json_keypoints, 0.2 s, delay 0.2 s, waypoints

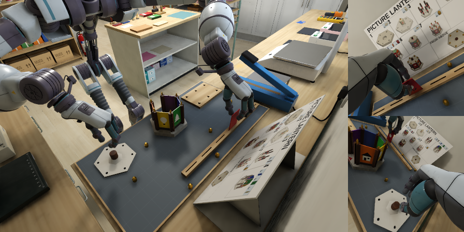R 655 -318 128, 0 0 -100, 86 51 0, 26, tips 22 35 153, 30 81 154, 5 81 154. L 903 117 107, 7 0 -100, -100 -1 -7, 17, tips 21 -39 153, 30 -77 154, 6 -75 155. Base. Camera 1161 -437 610, -57 49 -66, 70 71 -7
{"right": {"points": [655.2, -317.7, 247.7, 635.6, -329.3, 127.7, 674.8, -305.9, 127.7], "thumb": [21.5, 35.0, 152.9], "index": [29.6, 81.0, 154.4], "middle": [5.4, 80.9, 154.3]}, "left": {"points": [894.3, 116.3, 226.4, 884.7, 116.2, 105.4, 921.6, 116.8, 108.1], "thumb": [21.4, -38.7, 152.8], "index": [29.9, -77.0, 154.4], "middle": [5.8, -75.3, 154.6]}, "base": [0.0, 0.0, 0.000]}

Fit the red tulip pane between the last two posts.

{"right": {"points": [655.3, -317.7, 247.7, 635.7, -329.3, 127.7, 674.8, -306.0, 127.7], "thumb": [21.5, 34.9, 152.9], "index": [29.6, 80.6, 154.4]}, "left": {"points": [894.3, 116.3, 226.4, 890.5, 116.3, 105.8, 915.8, 116.7, 107.7], "thumb": [21.5, -43.7, 152.9], "index": [29.9, -70.2, 154.4], "middle": [5.8, -66.9, 154.7]}}
